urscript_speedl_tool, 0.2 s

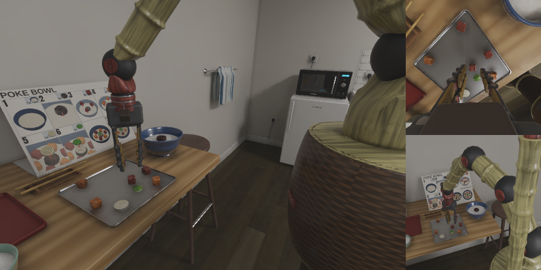R -214 302 562, 0 100 0, 92 0 38, 37. Base. Camera 1242, 1 35 94, 100 -2 0

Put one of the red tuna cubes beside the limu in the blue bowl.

speedl(in_tool([0.005, -0.004, 0.068, 0.00, 0.00, -0.04]), a=5)
rq_move(183)
set_base([0.000, 0.000, 0.00])
